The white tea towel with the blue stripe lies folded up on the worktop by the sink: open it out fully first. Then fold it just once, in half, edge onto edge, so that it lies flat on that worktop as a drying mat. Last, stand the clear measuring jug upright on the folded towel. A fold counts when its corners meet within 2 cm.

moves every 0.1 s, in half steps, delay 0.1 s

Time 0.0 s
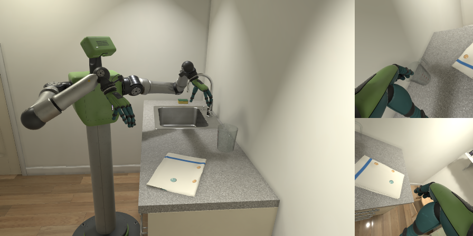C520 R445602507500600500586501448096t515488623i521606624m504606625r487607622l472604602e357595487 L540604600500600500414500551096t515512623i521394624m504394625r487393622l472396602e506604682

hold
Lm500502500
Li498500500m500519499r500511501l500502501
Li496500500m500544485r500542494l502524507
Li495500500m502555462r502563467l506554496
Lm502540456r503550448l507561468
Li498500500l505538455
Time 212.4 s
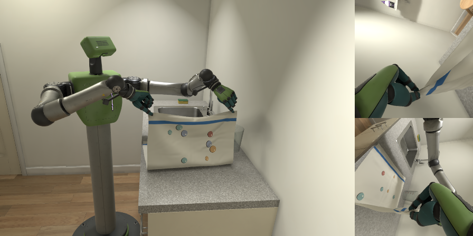C520 R474597521566575490515501599000t508538624i517549625m506544567r490542559l478541554e366592490 L574597543562578506477511597000t514462625i517449625m507455563r490457556l478458551e522595639

R491542552498498505500 L491546556
R490550550498500505500 L489552553499498503500
R489552553498500505500 L489552553
R487554554 L489552553498498501500
R489554553498498505500e501512502 L489554553
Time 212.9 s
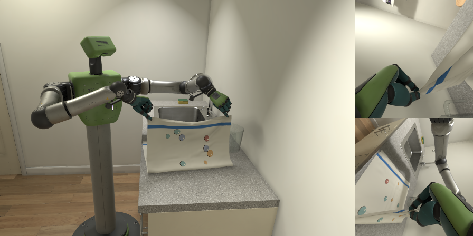C520 R471610536563577489514503599000t508538624i517549625m506544567r490542559l478541554e366596490 L571610558561579506475512596000t514462625i517449625m507455563r490457556l478458551e519595658

R488552551 L488554551
R489552553498500505500 L491554552498498501500
R489552553498500505500 L491552552
R489554553498500505500 L489554553499498503500
R489552553497500504500 L488554551
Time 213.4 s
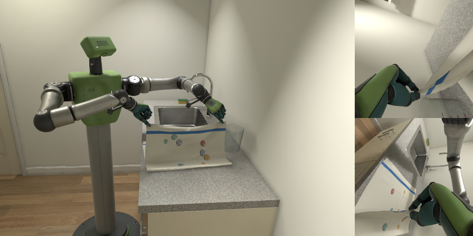C520 R468625550559580487514505599000t508538624i517549625m506544567r490542559l478541554e368600491 L568625572560580506473513596000t514462625i517449625m507455563r490457556l478458551e512590675

R488552551498498505500 L488554551
R489554553498498505500e521510510 L489554553498498501500
R489552553498500505500 L489552553t502483495
R489552553497500504500 L489554553
R490550550497500504500 L489550548498500501500
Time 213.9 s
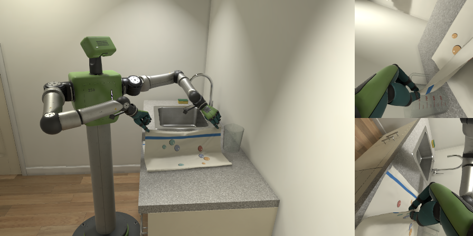C520 R466638562555582486513508599000t508538624i517549625m506544567r490542559l478541554e373602493 L565638585560580506472513595000t514461625i517449625m507455563r490457556l478458551e506584683

R493530531499500503500 L493532531
hold
hold
R502500499
hold
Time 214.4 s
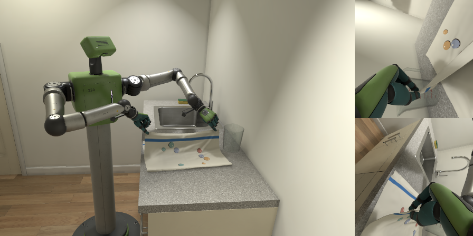C520 R464643568554583485513509599000t509538624i517549625m506544567r490542559l478541554e376605495 L564643590559580505472514595000t514461626i517449626m507455563r490457556l478458551e502581687

R500500500
L500500500
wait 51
R497510513 L497510513
R495518525499500503500 L495518525499500503500
R493522531 L496522531
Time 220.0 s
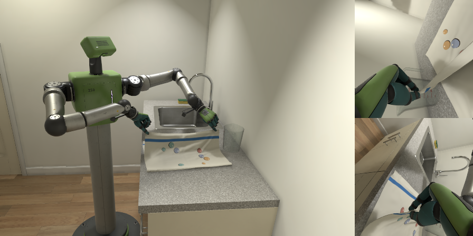C520 R464645569554583485513509599000t509538624i517549625m506544567r490542559l478541554e377606495 L563645591559580505472514595000t514461626i517449626m507455563r490457556l478458551e501579688

R493522531497500504500 L495522530499500503500e486496516
R493522531 L493522531499500503500
R493520531499498503500 L495520530499500503500
R492520529499498503500 L495522530499500503500
R492522529497500504500 L495522530499500503500
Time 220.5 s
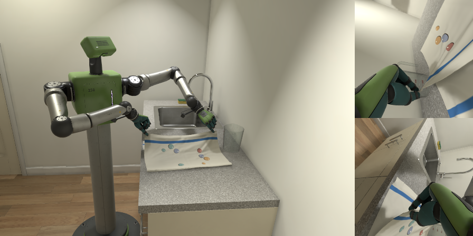C520 R462651577552584484512511599000t509538624i517549625m506544567r490542559l478541554e382609499 L562651600557582505472514595000t514461626i517449626m507455563r490457556l478458551e497578692

R494522532 L493522531499500503500
R495522530499500503500 L493522531499500503500
R492522529499498503500 L495522530499500503500
R492520529497500504500 L495522530
R493520531 L495520530499500503500
